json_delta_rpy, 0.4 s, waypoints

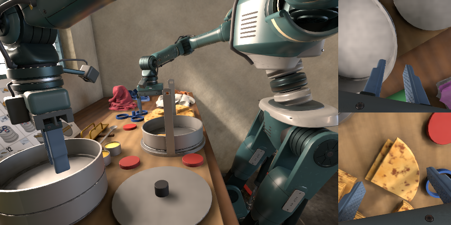R 461 -170 73, 0 0 -100, 100 0 0, 100. L 540 396 152, 0 0 -100, -70 71 -1, 30. Base. Camera 333 678 306, 6 -96 -28, -100 -5 -6

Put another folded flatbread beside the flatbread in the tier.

{"right": {"position": {"x": 0.8, "y": 0.8, "z": -17.9}, "rotation": {"roll": 0.0, "pitch": -0.4, "yaw": 0.1}}, "left": {"position": {"x": -0.1, "y": -0.1, "z": 0.1}}}
